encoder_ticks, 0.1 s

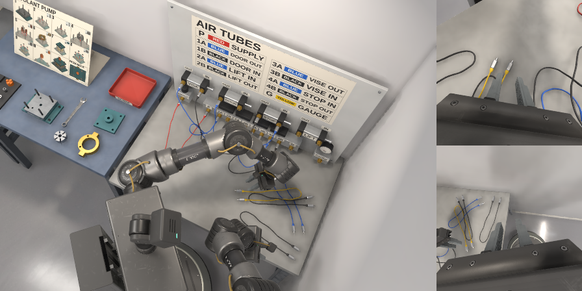R joints 149 7 -106 132 -70 23 55, 407 -118 280, 43 -21 -88, -43 -90 0, 28. L joints 107 3 -140 69 -75 59 133, 508 191 59, -54 7 -84, 14 99 0, 28. Torso joints 656. Base. Camera 110 -330 1692, 18 40 -90, 94 -32 5
3739,2124,839,3554,1253,2307,2671,28,3265,2079,456,2839,1195,2718,3565,28,656,0,0,2048

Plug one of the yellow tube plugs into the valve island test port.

3739,2125,839,3554,1253,2307,2671,28,3266,2078,456,2838,1194,2717,3565,28,656,0,0,2048
